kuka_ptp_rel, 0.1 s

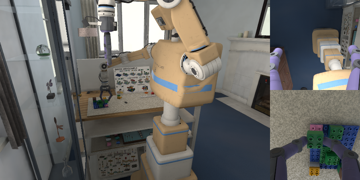R joints 64 54 -78 65 -75 -9 94, 393 -483 71, 0 0 -100, 100 6 0, 25, tips 0 -21 145, 0 20 146. L joints 155 -4 -144 66 -81 77 -137, 399 182 545, 4 0 -100, 0 -100 0, 126, tips 0 75 146, 0 -74 147. Torso joints 582. Base. Camera 440 796 641, -22 -91 -35, -97 24 -1

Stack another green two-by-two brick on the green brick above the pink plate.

R: GRIP(9.9)
SET_base({forward 12.4, left -0.4, turn_left -0.01})
